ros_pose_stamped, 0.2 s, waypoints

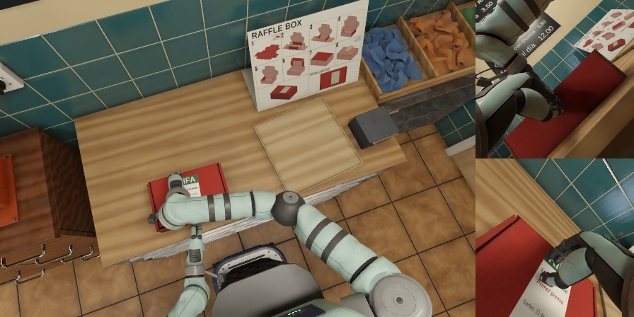R 490 143 89, 3 0 -100, 99 -14 3, 26, tips 13 20 104, 17 59 105, 3 59 105. L 354 123 49, 74 -20 -64, -62 17 -76, 0, tips 11 -36 104, 16 -41 105, 3 -40 104. Base. Camera 251 31 1010, 28 -10 -95, -33 -94 1
right_pose: {position: {x: 0.4902, y: 0.1426, z: 0.0887}, orientation: {x: 0.755, y: 0.655, z: 0.010, w: 0.012}}
right_gripper: {position: 0.0265}
right_thumb: {thumb_x: 0.0128, thumb_y: 0.0203, thumb_z: 0.1043}
right_index: {index_x: 0.0172, index_y: 0.0595, index_z: 0.1052}
right_middle: {middle_x: 0.0032, middle_y: 0.0593, middle_z: 0.1051}
left_pose: {position: {x: 0.3545, y: 0.1229, z: 0.0486}, orientation: {x: -0.552, y: 0.720, z: -0.334, w: 0.258}}
left_gripper: {position: 0.0000}
left_thumb: {thumb_x: 0.0106, thumb_y: -0.0359, thumb_z: 0.1036}
left_index: {index_x: 0.0158, index_y: -0.0406, index_z: 0.1047}
left_middle: {middle_x: 0.0029, middle_y: -0.0396, middle_z: 0.1043}
base: {forward: 0.0000, left: 0.0000, turn_left: 0.000}

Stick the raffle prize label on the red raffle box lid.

right_pose: {position: {x: 0.4877, y: 0.1178, z: 0.0980}, orientation: {x: 0.754, y: 0.657, z: 0.008, w: 0.010}}
right_gripper: {position: 0.0272}
right_thumb: {thumb_x: 0.0129, thumb_y: 0.0197, thumb_z: 0.1045}
right_index: {index_x: 0.0175, index_y: 0.0594, index_z: 0.1053}
right_middle: {middle_x: 0.0030, middle_y: 0.0585, middle_z: 0.1053}
left_pose: {position: {x: 0.3554, y: 0.1237, z: 0.0484}, orientation: {x: -0.552, y: 0.720, z: -0.333, w: 0.257}}
left_thumb: {thumb_x: 0.0152, thumb_y: -0.0538, thumb_z: 0.0956}
left_index: {index_x: 0.0166, index_y: -0.0281, index_z: 0.0988}
left_middle: {middle_x: 0.0037, middle_y: -0.0359, middle_z: 0.1021}
base: {forward: -0.0001, left: -0.0001, turn_left: 0.000}
